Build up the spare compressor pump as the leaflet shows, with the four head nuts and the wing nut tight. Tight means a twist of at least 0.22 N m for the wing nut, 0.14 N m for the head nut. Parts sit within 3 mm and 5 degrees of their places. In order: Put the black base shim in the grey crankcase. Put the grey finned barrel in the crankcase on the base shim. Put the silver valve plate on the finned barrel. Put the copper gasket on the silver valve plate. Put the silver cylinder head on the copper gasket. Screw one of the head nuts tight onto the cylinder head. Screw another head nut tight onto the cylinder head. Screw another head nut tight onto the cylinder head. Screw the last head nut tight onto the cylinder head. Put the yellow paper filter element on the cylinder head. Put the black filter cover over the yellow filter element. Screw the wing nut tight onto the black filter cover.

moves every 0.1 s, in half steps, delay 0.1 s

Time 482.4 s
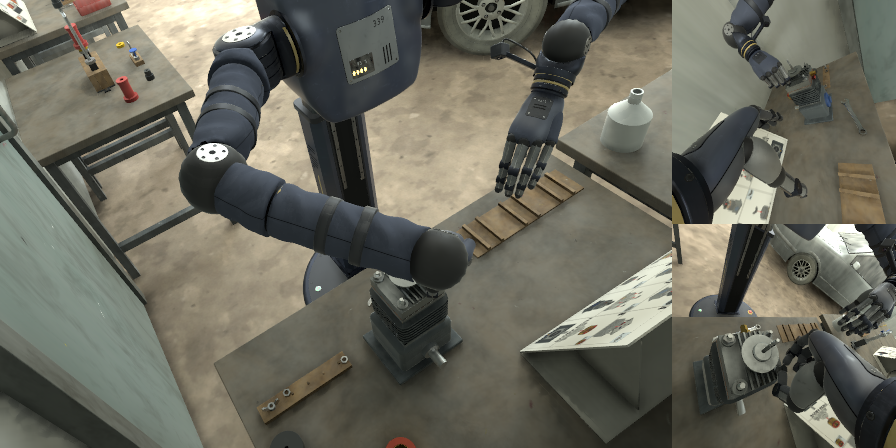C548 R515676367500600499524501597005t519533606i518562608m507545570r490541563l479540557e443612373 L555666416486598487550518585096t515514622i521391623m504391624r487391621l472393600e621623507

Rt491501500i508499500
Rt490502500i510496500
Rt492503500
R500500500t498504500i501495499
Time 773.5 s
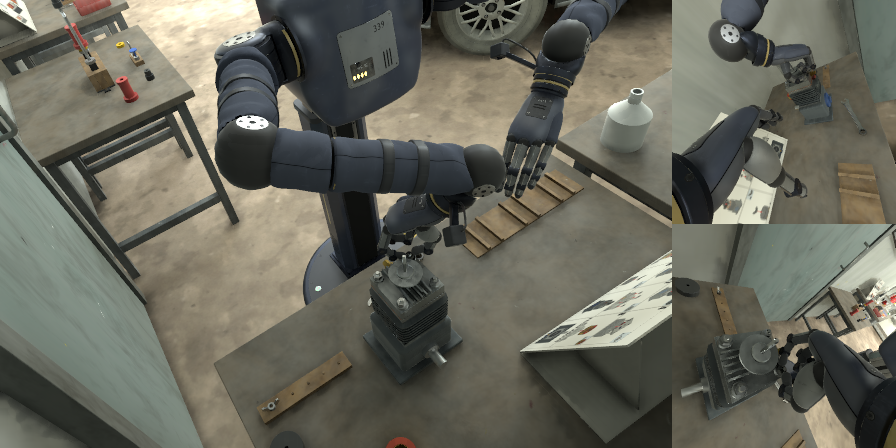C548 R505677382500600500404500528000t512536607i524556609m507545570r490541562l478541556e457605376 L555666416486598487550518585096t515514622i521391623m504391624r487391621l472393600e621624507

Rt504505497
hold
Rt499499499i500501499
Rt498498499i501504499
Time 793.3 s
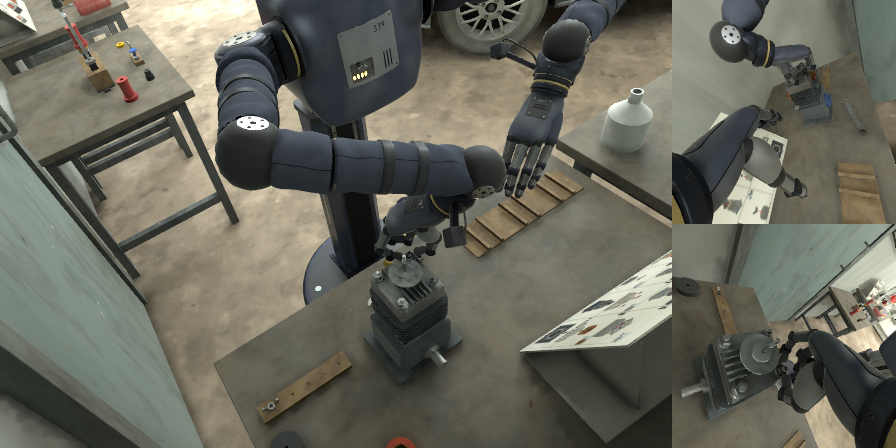C548 R505677382500600500404500528005t509533606i527561608m506545569r490541563l478541556e457606376 L555666416486598487550518585096t515514622i521391623m504391624r487391621l472393600e621624507

Rt503507499i497493498
Rt506509498i495492497
Rt506506498
Rt506505498i496494497
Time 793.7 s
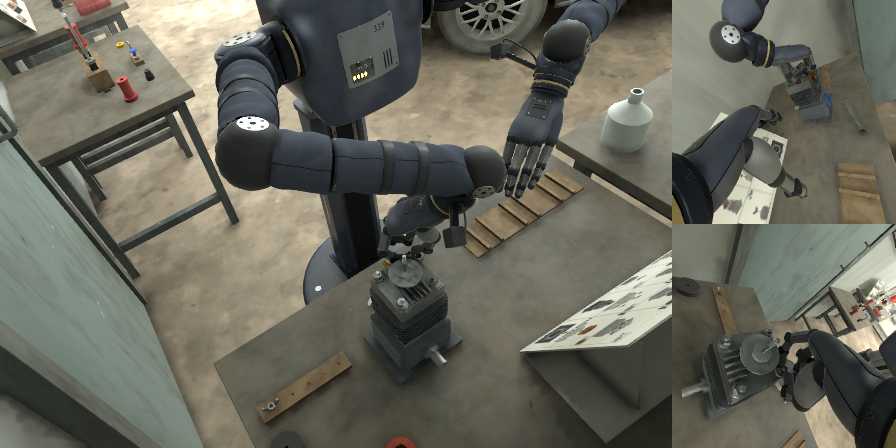C548 R505677382500600500404500528000t509537606i526556608m506545569r490541563l478541556e457606376 L555666416486598487550518585096t515514622i521391623m504391624r487391621l472393600e621624507

Rt507505497
Ri496494496
Rt508505496i496494496
Rt508505496i496494496
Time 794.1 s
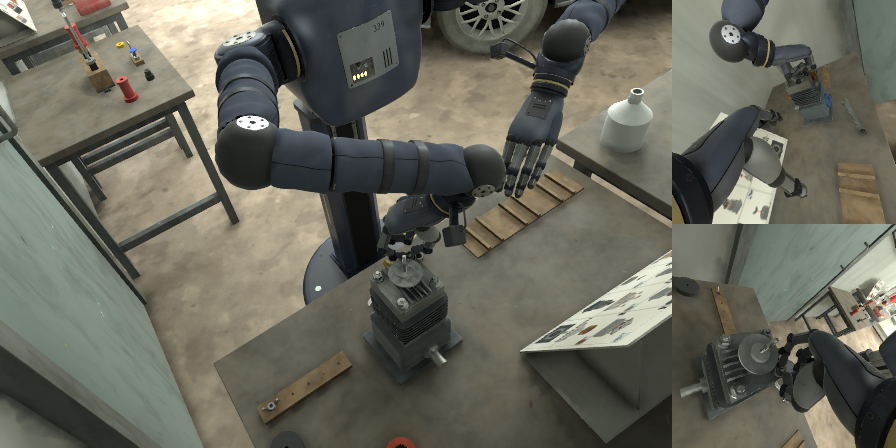C548 R505677383500600500404500528000t510537607i524556608m506545569r490541563l478541556e457606376 L555666416486598487550518585096t515514622i521391623m504391624r487391621l472393600e621624507

Rt509506496
Ri498495497
hold
Rt506498500i499502500
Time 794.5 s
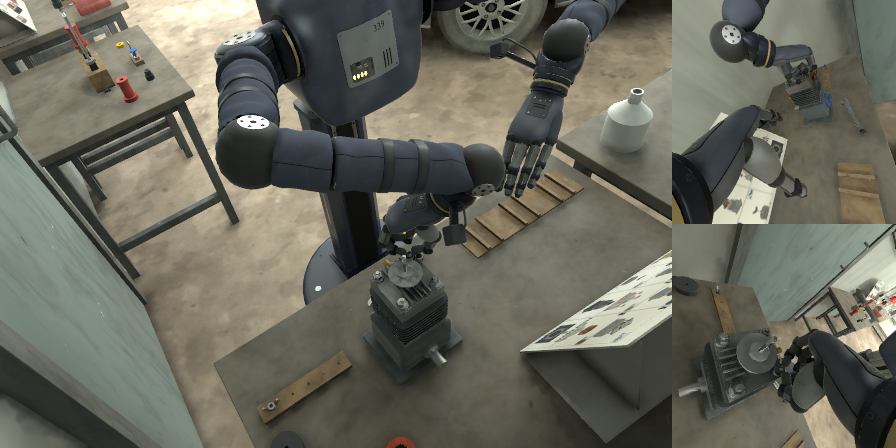C548 R505677383500600500404500528000t513536606i519557607m506545569r490541563l478541556e457606376 L555666416486598487550518585096t515514622i521391623m504391624r487391621l472393600e621624507

Rt506497500i499505501
Rt506496500i499506501
Rt500497500i501504500
Rt494499500i505501500
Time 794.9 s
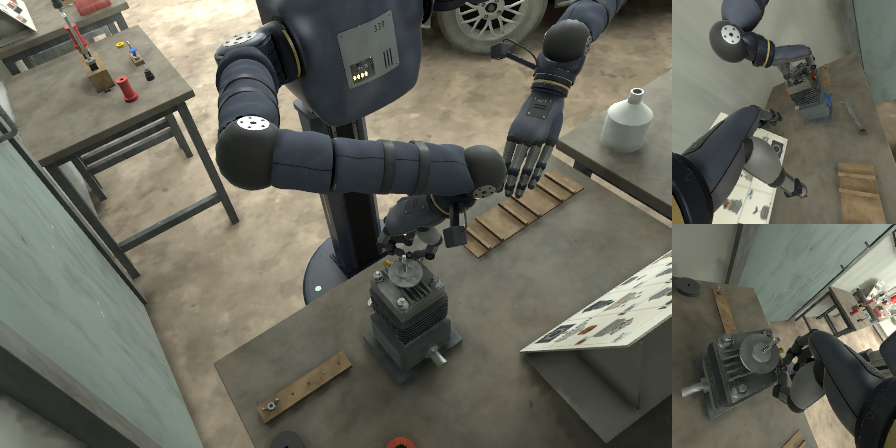C548 R505677382500600500404500528006t519532606i518562608m506545569r490541563l478541556e457606376 L555666416486598487550518585096t515514622i521391623m504391624r487391621l472393600e621624507

Rt490501500i509498500
Rt490502500i509496500
Rt495503500i505495499
Rt501506499i499494498
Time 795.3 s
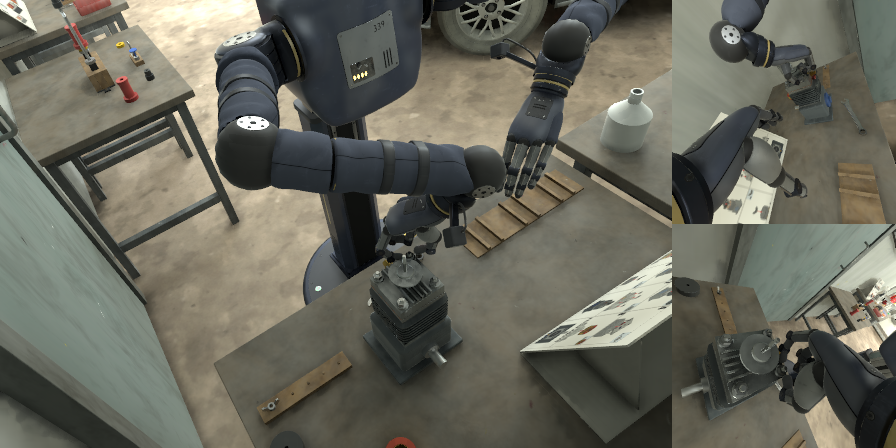C548 R505677382500600500404500528004t508533606i528560608m506545569r490541563l478541556e457606376 L555666416486598487550518585096t515514622i521391623m504391624r487391621l472393600e621624507

Rt505509498i495492497
Rt506509497i495492497
Rt506505498
Rt507505498i496494497
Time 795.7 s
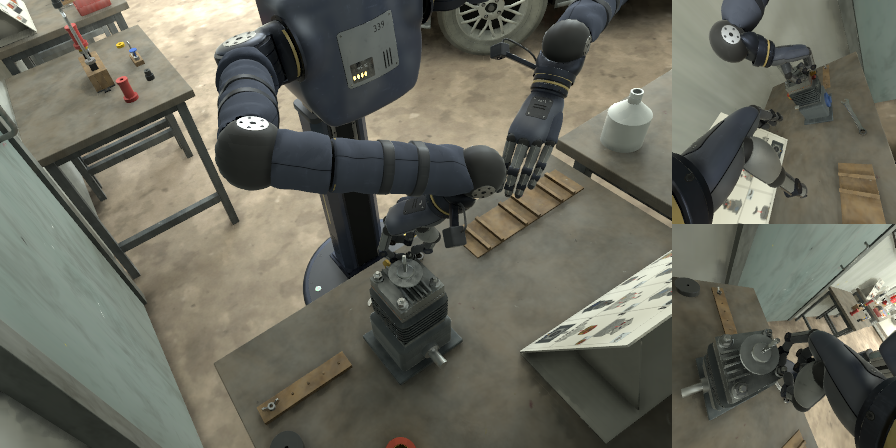C548 R505677382500600500404500528000t509537606i526556608m506545569r490541563l478541556e457606376 L555666416486598487550518585096t515514622i521391623m504391624r487391621l472393600e621624507

Rt507505497
Rt508505497i496495496
Ri496494496
Rt508505496i496494496
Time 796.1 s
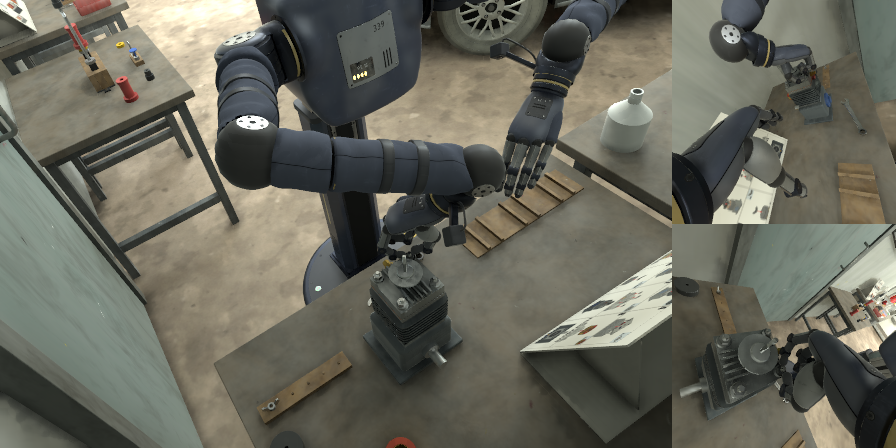C548 R505677383500600500404500528000t511536607i523556608m506545569r490541563l478541556e457606376 L555666416486598487550518585096t515514622i521391623m504391624r487391621l472393600e621624507

Rt509506496
Ri499495497
hold
Rt506497500i499504501
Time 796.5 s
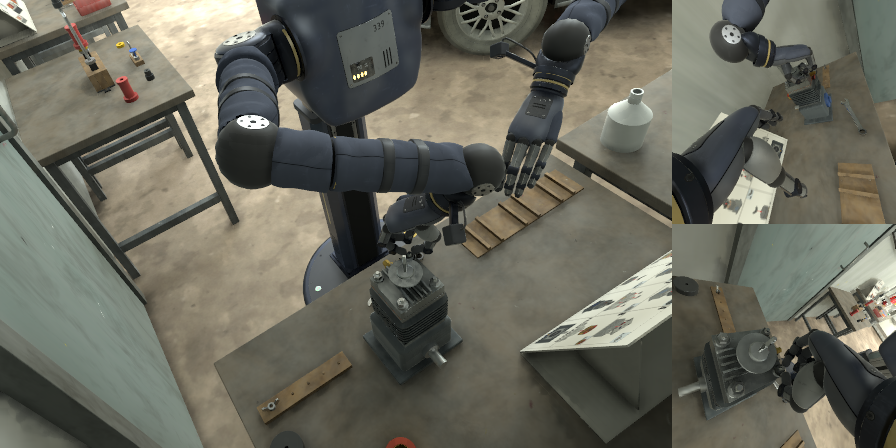C548 R505677383500600500404500528000t513536606i519556607m506545569r490541563l478541556e457606376 L555666417486598487550518585096t515514622i521391623m504391624r487391621l472393600e621624507

Rt506496500i498507501
Rt504496500i499506501
Rt497498500i503503500
Rt492500500i508499500
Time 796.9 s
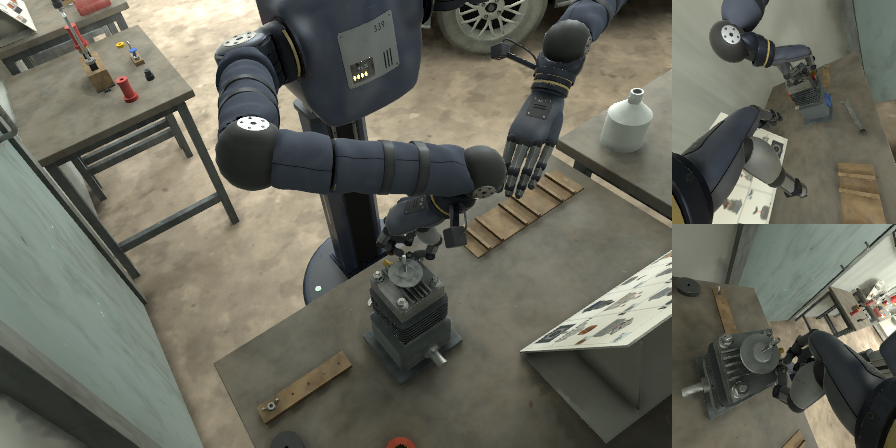C548 R505677382500600500404500528006t518532606i518563608m506545569r490541563l478541556e457606376 L555666416486598487550518585096t515514622i521391623m504391624r487391621l472393600e621624507

Rt490502500i510496500
Rt493503500
Rt498505500i501494499
Rt504507498i496492497
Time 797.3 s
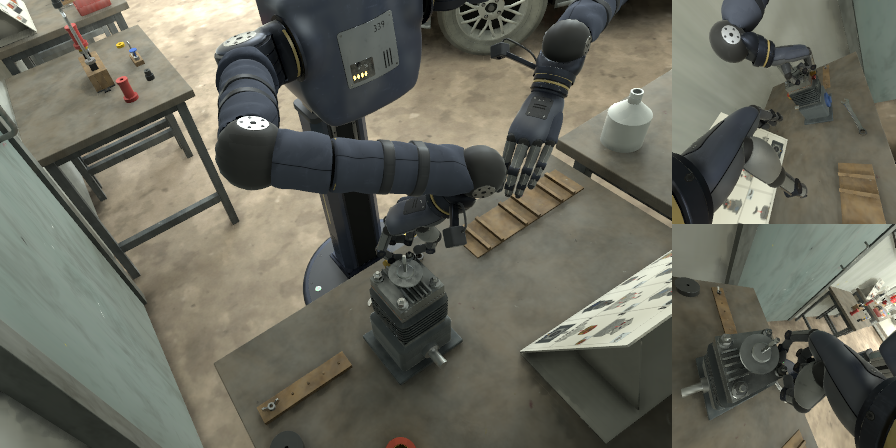C548 R505677382500600500404500528002t507534606i529559608m506545569r490541563l478541556e457606376 L555666416486598487550518585096t515514622i521391623m504391624r487391621l472393600e621624507

Rt506509497i494491496
Rt506505498i496494497
hold
Rt507505497
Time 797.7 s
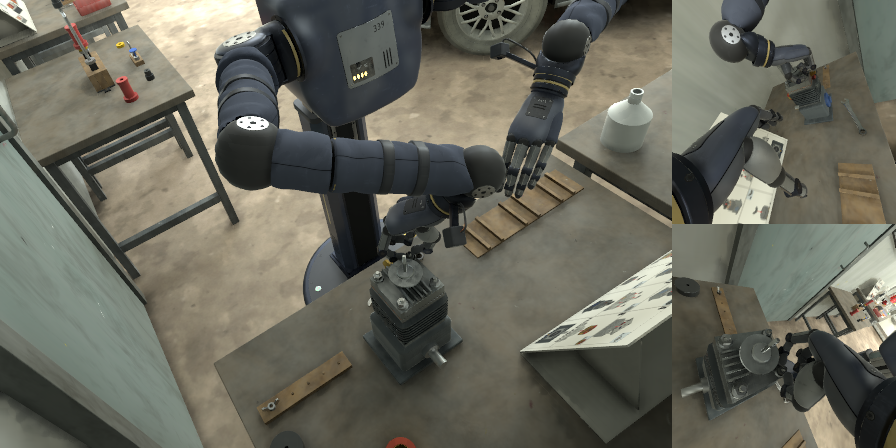C548 R505677382500600500404500528000t509537606i526556608m506545569r490541563l478541556e457606376 L555666416486598487550518585096t515514622i521391623m504391624r487391621l472393600e621624507

Rt507505497i496494496
Rt508505497
Rt508505496i495494496
Rt508506496
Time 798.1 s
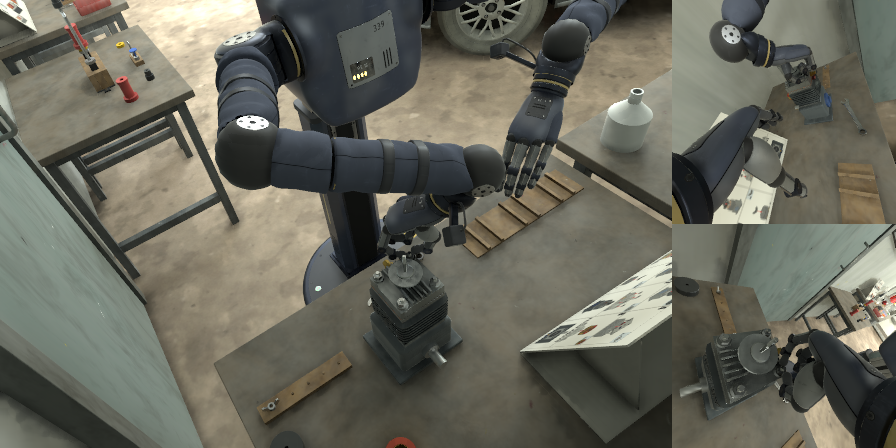C548 R505677383500600500404500528000t511536606i523556608m506545569r490541563l478541556e457606376 L555666416486598487550518585096t515514622i521391623m504391624r487391621l472393600e621624507

Rt509506496i498495497
hold
Rt506498500i499503501
Rt506496500i499506501
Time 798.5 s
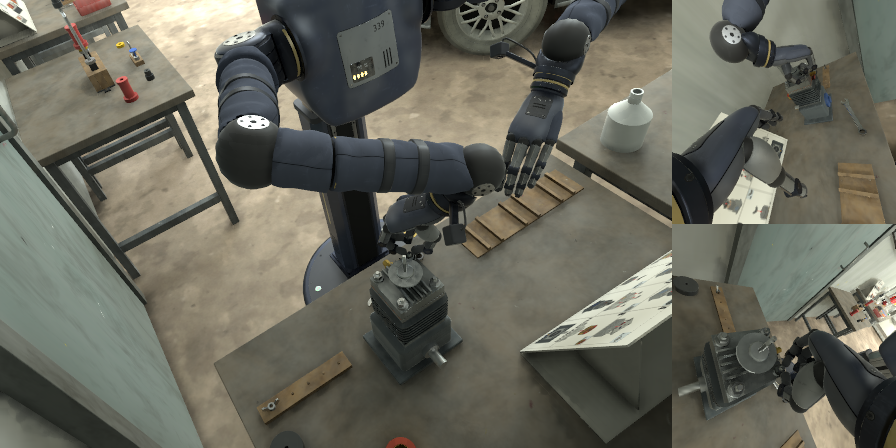C548 R505677384500600500404500528000t513536606i519556607m506545569r490541563l478541556e457606376 L555666417486598487550518585096t515514622i521391623m504391624r487391621l472393600e621624507

hold
Rt500498500i502504500
Rt493500500i506500500
Rt489501500i509498500
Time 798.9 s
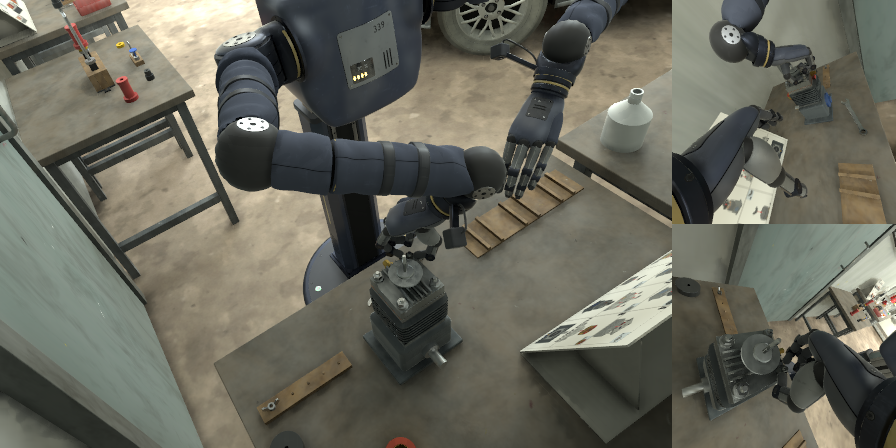C548 R505677382500600500404500528007t517532606i520563608m506545569r490541563l478541556e457606376 L555666416486598487550518585096t515514622i521391623m504391624r487391621l472393600e621624507

Rt490502500i508496500
Rt496503500i503495499
Rt502506499i498493498
Rt506509498i495491497
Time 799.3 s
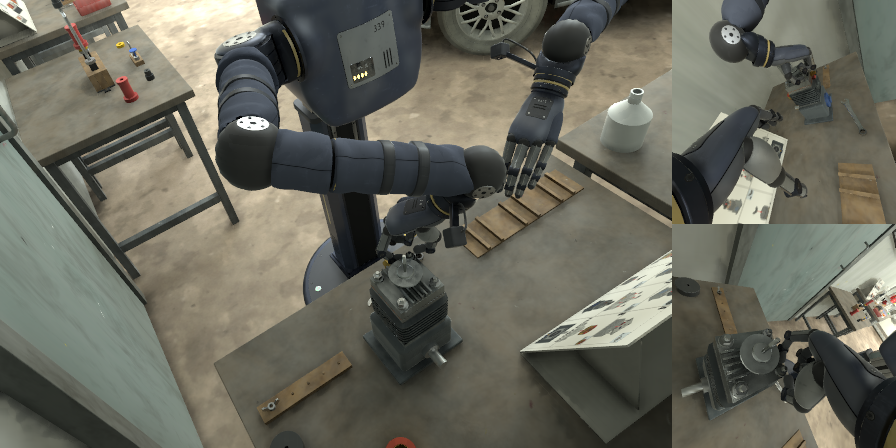C548 R505677382500600500404500528001t507534606i528558608m506545569r490541563l478541556e457606376 L555666416486598487550518585096t515514622i521391623m504391624r487391621l472393600e621624507

Rt507507498
Ri496494497
hold
Rt507505497i496494496
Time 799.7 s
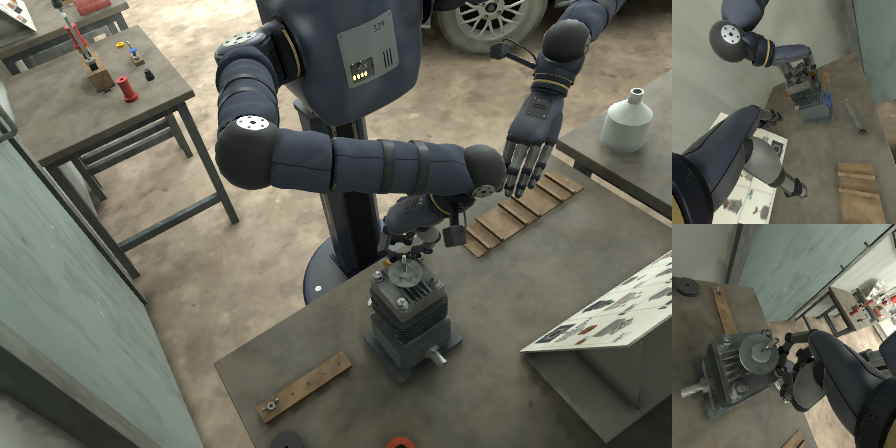C548 R505677383500600500404500528000t510537607i526556608m506545569r490541563l478541556e457606376 L555666416486598487550518585096t515514622i521391623m504391624r487391621l472393600e621624507

Ri496494496
Rt508505496
Rt508506496i496494496
Rt509506496
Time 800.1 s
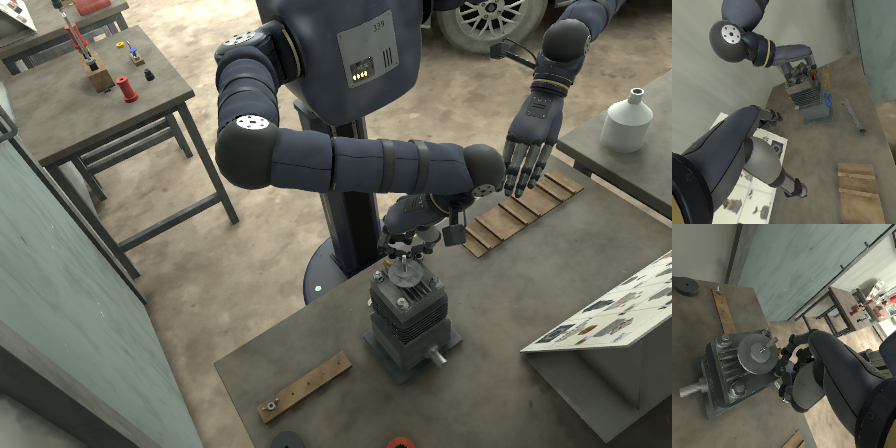C548 R505677383500600500404500528000t511536607i522556608m506545569r490541563l478541556e457606376 L555666416486598487550518585096t515514622i521391623m504391624r487391621l472393600e621624507

hold
Rt506498499i499502500
Rt506497499i499505500
Rt506496500i499507501
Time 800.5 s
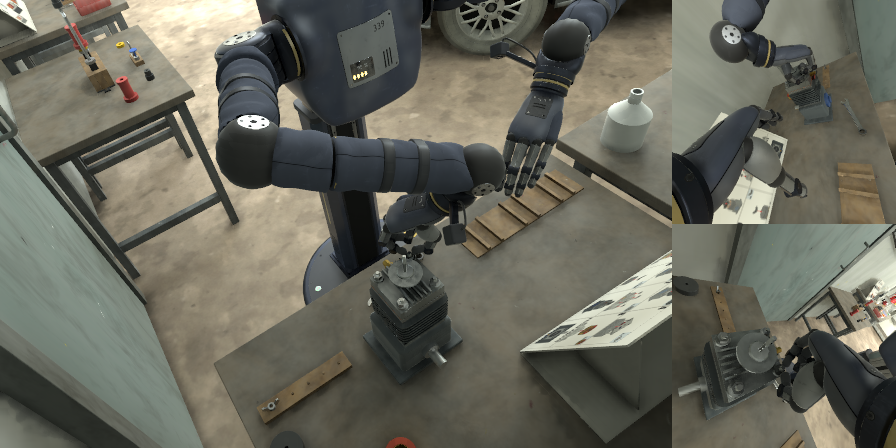C548 R505677383500600500404500528001t514534606i519557607m506545569r490541563l478541556e457606376 L555666417486598487550518585096t515514622i521391623m504391624r487391621l472393600e621624507

Rt501498500i500504500
Rt495499500i505501500
Rt491501500i509498500
Rt489502500i509496500
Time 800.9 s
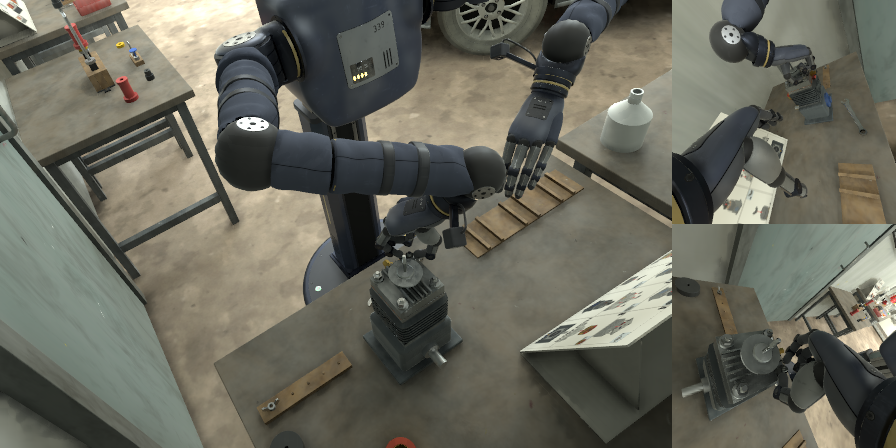C548 R505677382500600500404500528007t515532606i521563608m506545569r490541563l478541556e457606376 L555666416486598487550518585096t515514622i521391623m504391624r487391621l472393600e621624507

Rt493503500i505496499
Rt500505500i500494499
Rt505508499i496492498
Rt506509498i495491497
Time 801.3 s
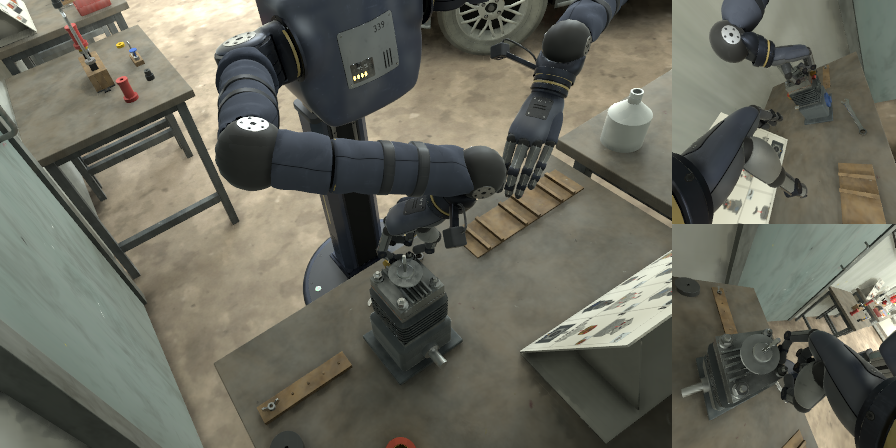C548 R505677382500600500404500528000t508536606i527556607m506545569r490541563l478541556e457606376 L555666416486598487550518585096t515514622i521391623m504391624r487391621l472393600e621624507

Rt506506498i496494497
hold
R500502500t507505497i496494496
Rt508505496i496494496
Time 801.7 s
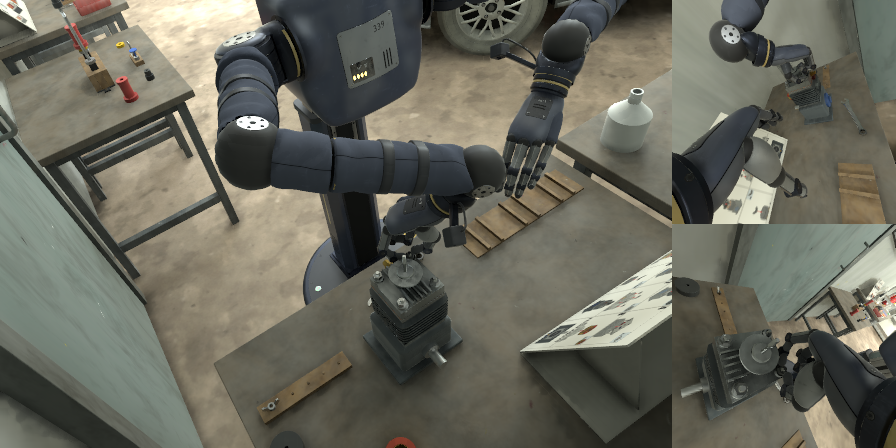C548 R505677382500600500404500528000t509537607i526556608m506545569r490541563l478541556e457606376 L555666416486598487550518585096t515514622i521391623m504391624r487391621l472393600e621624507

Ri495494496
Rt509505496i496494496
Ri497495497
Rt508506497
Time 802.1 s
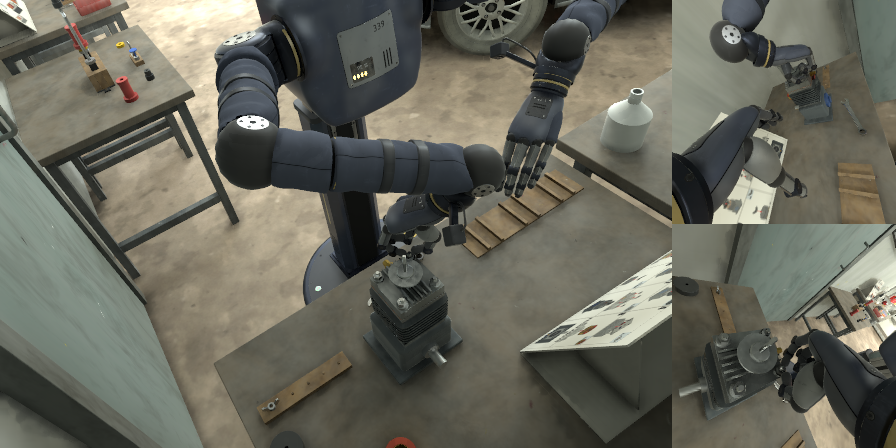C548 R505677383500600500404500528000t512536606i520556608m506545569r490541563l478541556e457606376 L555666416486598487550518585096t515514622i521391623m504391624r487391621l472393600e621624507

hold
Rt506498500i499503500
Rt506496499i499506500
Rt505496500
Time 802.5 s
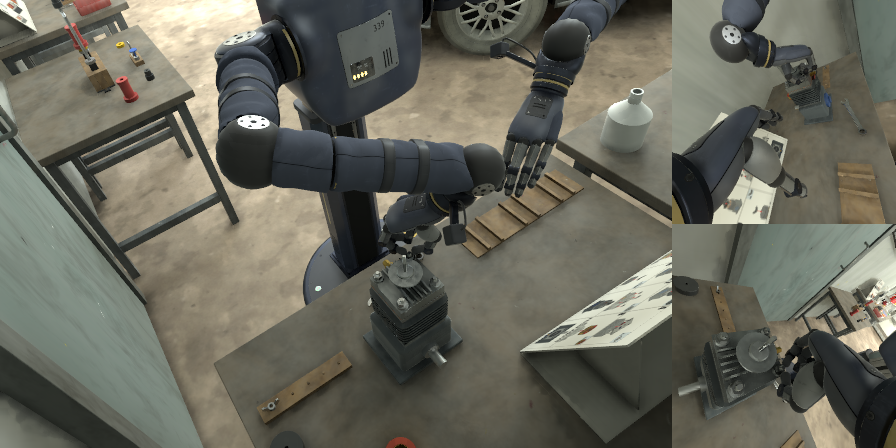C548 R505677383500600500404500528001t514535606i519558607m506545569r490541563l478541556e457606376 L555666416486598487550518585096t515514622i521391623m504391624r487391621l472393600e621624507

Rt499498500i503504500
Rt492500500i507500500
Rt489501500i509497500
Rt491502500i507496500
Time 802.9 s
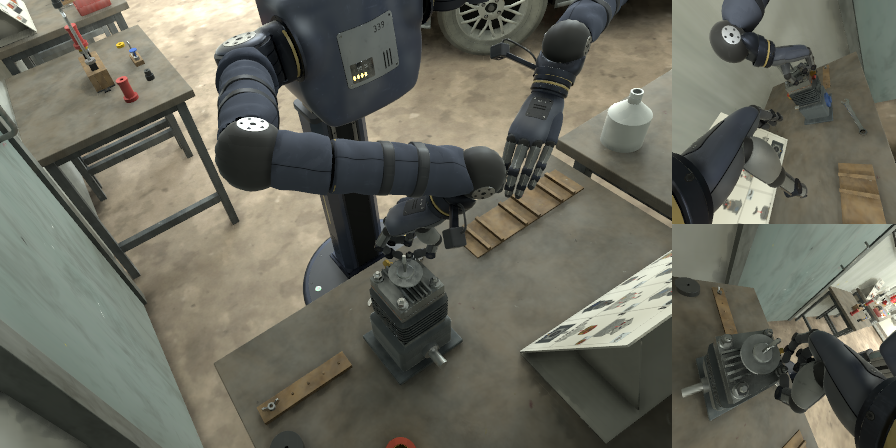C548 R505677382500600500404500528006t513532606i523562607m506545569r490541563l478541556e457606376 L555666416486598487550518585096t515514622i521391623m504391624r487391621l472393600e621624507

Rt497504500i502495500
Rt503507499i497493498
Rt506509498i495491497
Rt507506498
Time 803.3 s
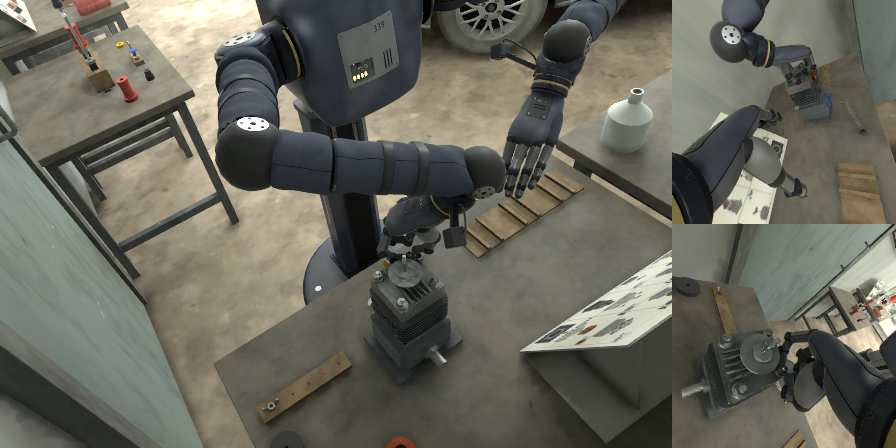C548 R505677382500600500404500528000t508537606i526556607m506545569r490541563l478541556e457606376 L555666416486598487550518585096t515514622i521391623m504391624r487391621l472393600e621624507

hold
Ri496494496
Rt507505497
Rt508505497i496494496
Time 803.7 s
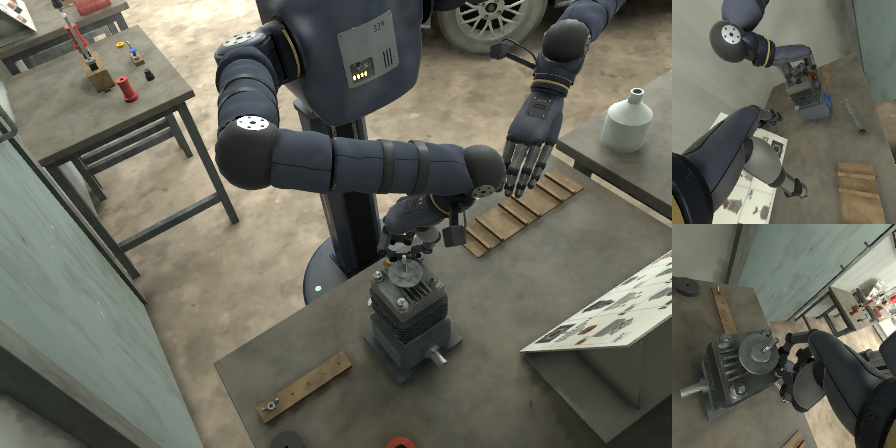C548 R505677383500600500404500528000t510537606i525556608m506545569r490541563l478541556e457606376 L555666416486598487550518585096t515514622i521391623m504391624r487391621l472393600e621624507

Ri496494496
Rt508506496
Rt508506496i497495497
Rt508506496
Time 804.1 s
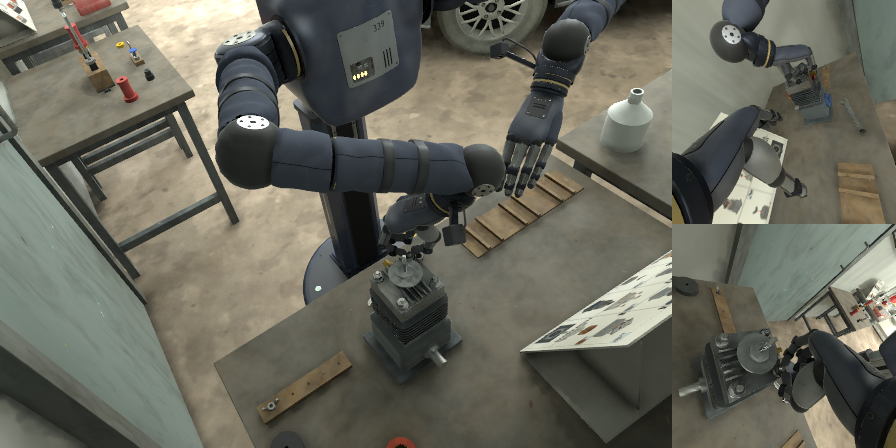C548 R505677383500600500404500528000t512536606i520557607m506545569r490541563l478541556e457606376 L555666416486598487550518585096t515514622i521391623m504391624r487391621l472393600e621624507

Rt506497500i499502500
Rt506496500i499505501
Rt506496500i499506501
Rt500498500i501504500
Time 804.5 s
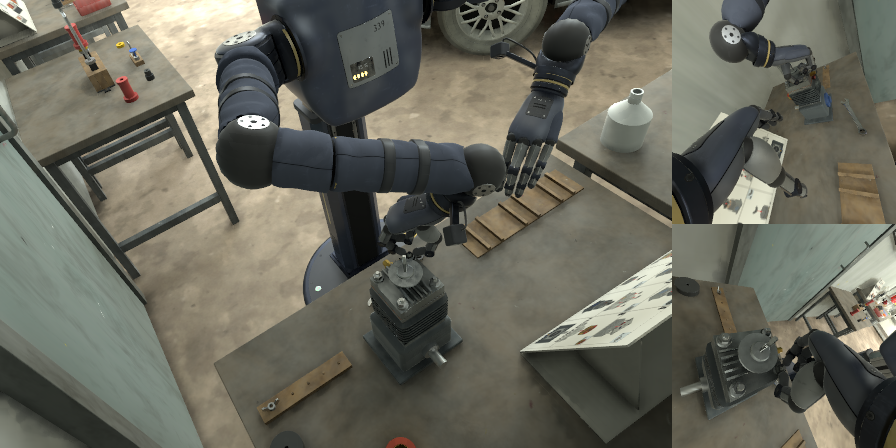C548 R505677383500600499404500528004t517533606i518560608m506545569r490541563l478541556e457606376 L555666416486598487550518585096t515514622i521391623m504391624r487391621l472393600e621624507

Rt494499500i505501500
Rt490501500i509498500
Rt490502500i509496500
Rt495503500i505495499
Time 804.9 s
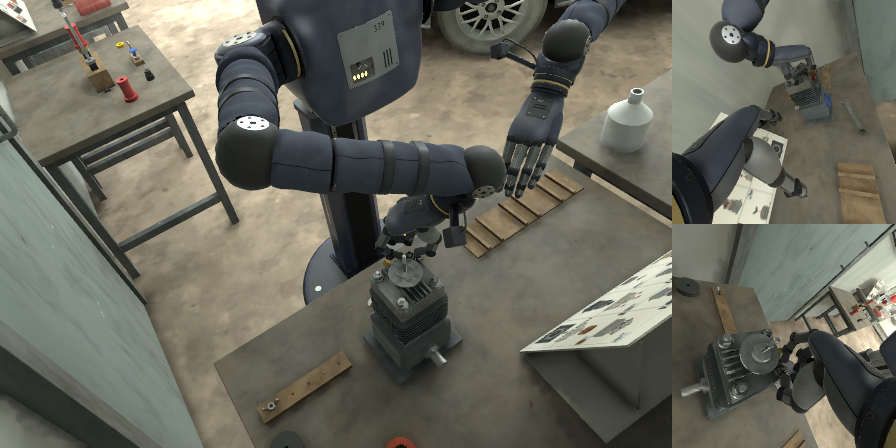C548 R505677382500600499404500528005t510532606i525561608m506545569r490541563l478541556e457606376 L555666416486598487550518585096t515514622i521391623m504391624r487391621l472393600e621624507

Rt501506499i499494498
Rt505509498i495492497
Rt506509498i495492497
Rt506505498i496494497
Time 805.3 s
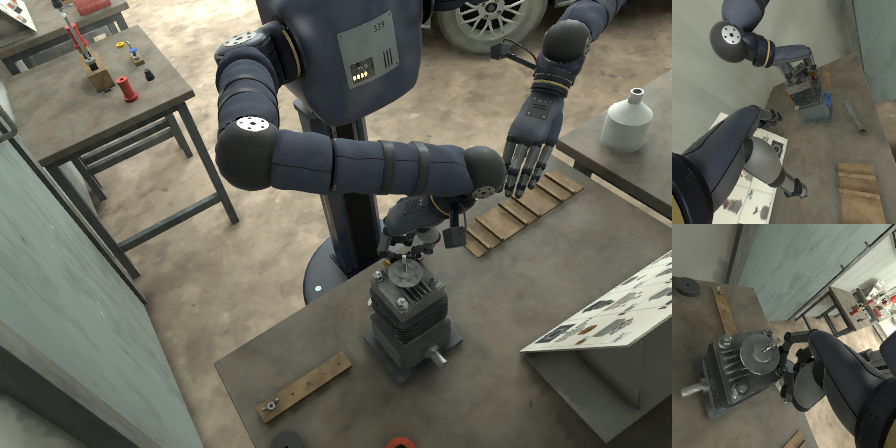C548 R505677382500600500404500528000t509537606i526556607m506545569r490541563l478541556e457606376 L555666416486598487550518585096t515514622i521391623m504391624r487391621l472393600e621624507

Rt507505498
Rt507505497i496494496
Rt507505497
Rt508505496i496494496
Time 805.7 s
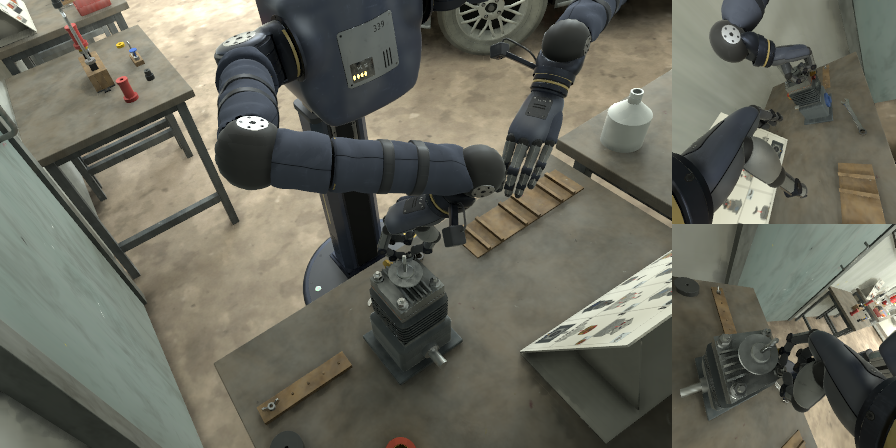C548 R505677383500600500404500528000t510537607i524556608m506545569r490541563l478541556e457606376 L555666416486598487550518585096t515514622i521391623m504391624r487391621l472393600e621624507

Rt508505496
Rt509506497i497495497
hold
hold
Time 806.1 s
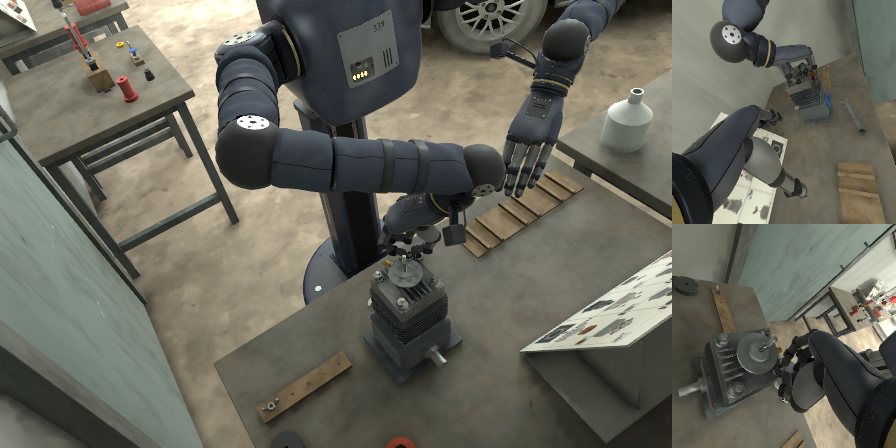C548 R505677383500600500404500528000t512536606i520556607m506545569r490541563l478541556e457606376 L555666416486598487550518585096t515514622i521391623m504391624r487391621l472393600e621624507

Rt506497500i499504501
Rt506495499i499507500
Rt504495499
Rt497498500i503503500
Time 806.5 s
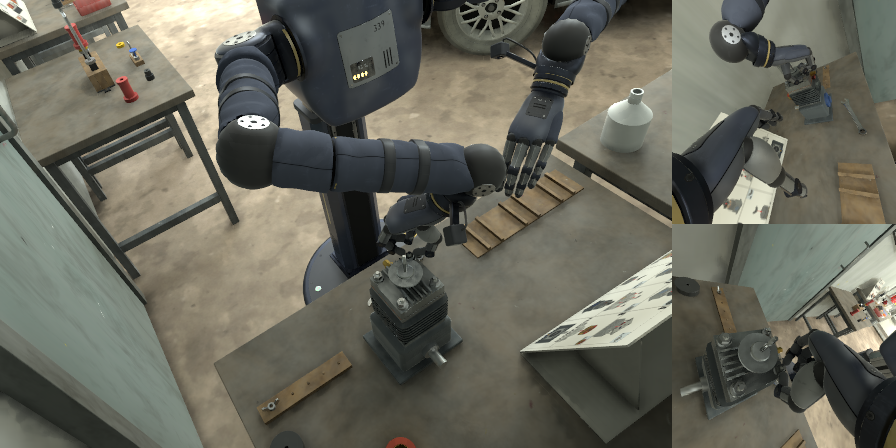C548 R505677383500600499404500528005t518533606i518561608m506545569r490541563l478541556e457606376 L555666416486598487550518585096t515514622i521391623m504391624r487391621l472393600e621624507

Rt492500500i508499500
Rt490502500i510496500
Rt493503500i506495500
Rt498505500i500494499
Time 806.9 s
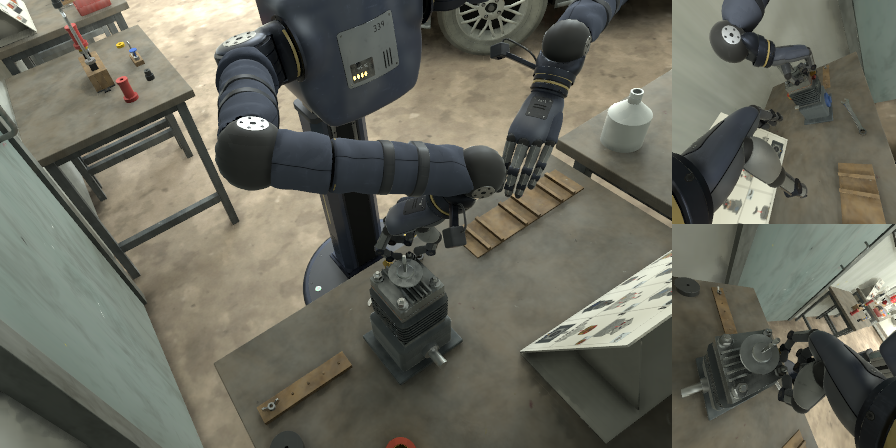C548 R505677382500600500404500528005t509533606i528560608m506545569r490541563l478541556e457606376 L555666416486598487550518585096t515514622i521391623m504391624r487391621l472393600e621624507

Rt504508499i496492498
Rt506509498i495491497
Rt506505499i496494498
Rt506505498i496494497
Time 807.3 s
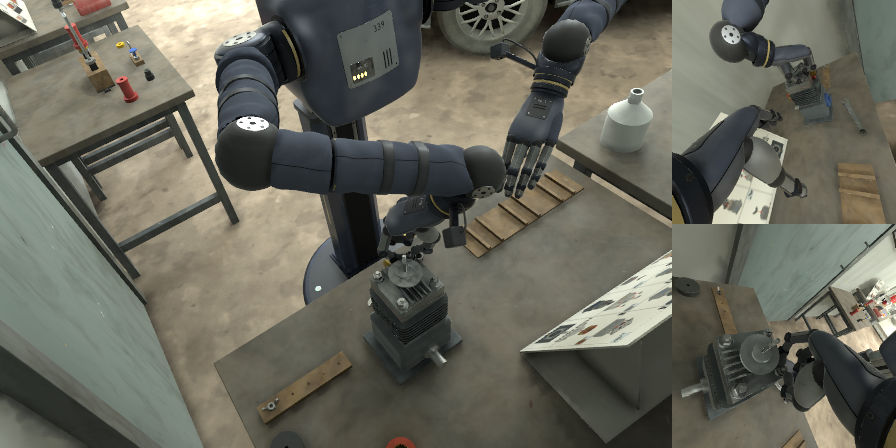C548 R505677382500600500404500528000t509537606i526555608m506545569r490541563l478541556e457606376 L555666416486598487550518585096t515514622i521391623m504391624r487391621l472393600e621624507

Rt507505497
Rt507505497i497494496
Rt507505497i496494496
Rt508505496
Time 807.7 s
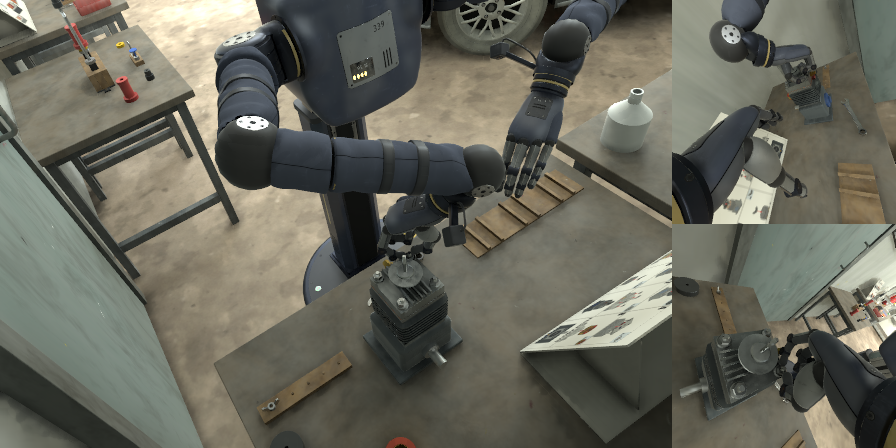C548 R505677383500600500404500528000t511537607i524556608m506545569r490541563l478541556e457606376 L555666416486598487550518585096t515514622i521391623m504391624r487391621l472393600e621624507

Rt509505496i497494496
Ri498495497
hold
Rt506497500i499503500
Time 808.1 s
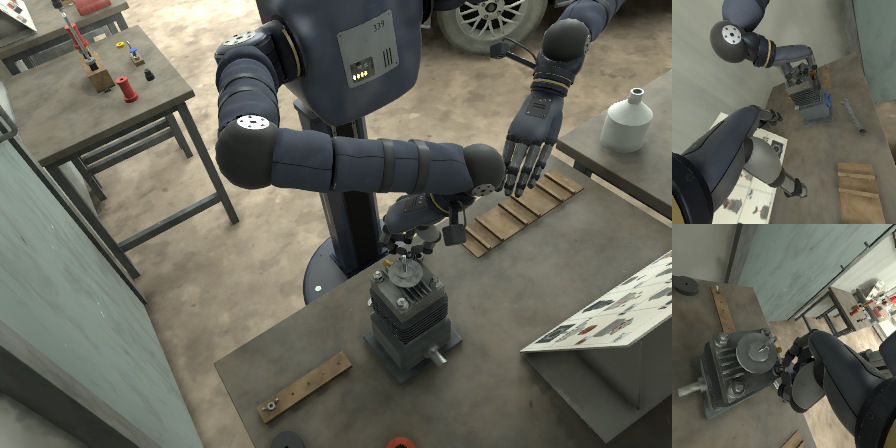C548 R505677383500600500404500528000t513536606i519556607m506545569r490541563l478541556e457606376 L555666416486598487550518585096t515514622i521391623m504391624r487391621l472393600e621624507

Rt506496500i499506501
Rt505496500i499507500
Rt499498500i502504500
Rt493500500i506500500
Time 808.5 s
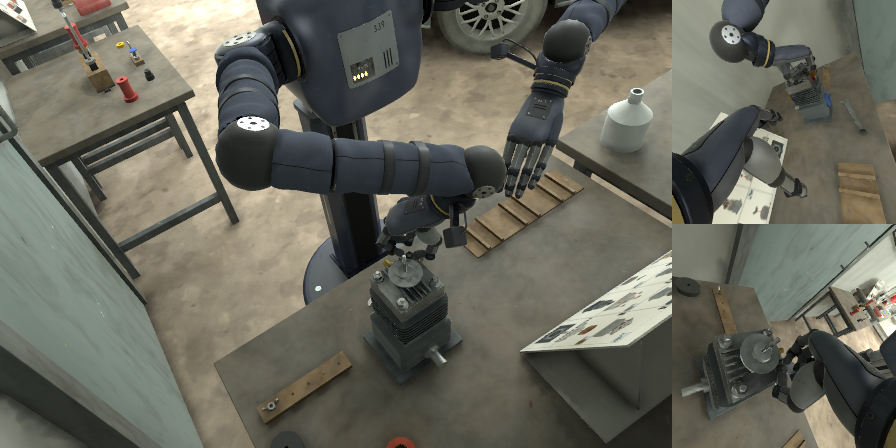C548 R505677382500600500404500528006t518532606i518562608m506545569r490541563l478541556e457606376 L555666416486598487550518585096t515514622i521391623m504391624r487391621l472393600e621624507

Rt490501500i510497500
Rt490502500i508496500
Rt496504500i503495499
Rt502507499i498493498
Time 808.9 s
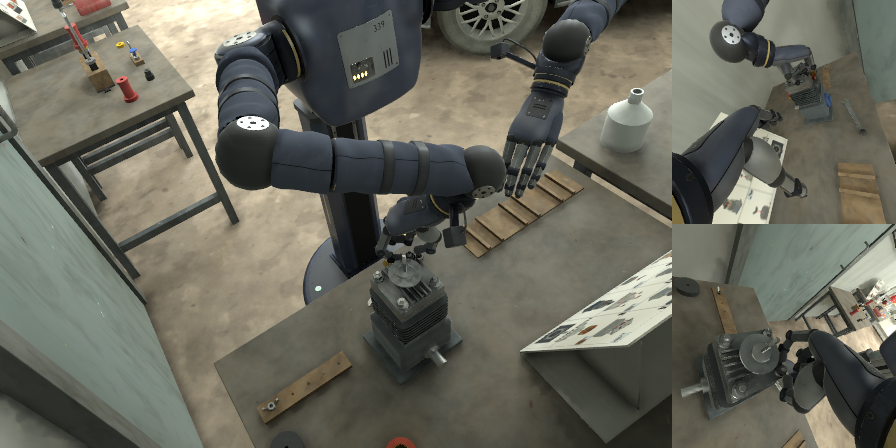C548 R505677382500600500404500528004t507533606i528560608m506545569r490541563l478541556e457606376 L555666416486598487550518585096t515514622i521391623m504391624r487391621l472393600e621624507

Rt506509498i495491497
Rt507506499
Rt506505498
Ri496494497
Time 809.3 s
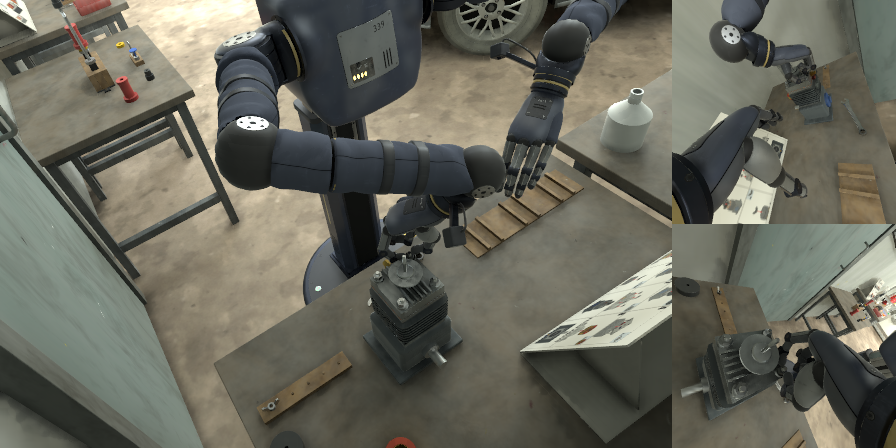C548 R505677382500600500404500528000t509537607i526556608m506545569r490541563l478541556e457606376 L555666416486598487550518585096t515514622i521391623m504391624r487391621l472393600e621624507

Rt506505497
hold
Rt507505497i497494496
R501502497t507505497
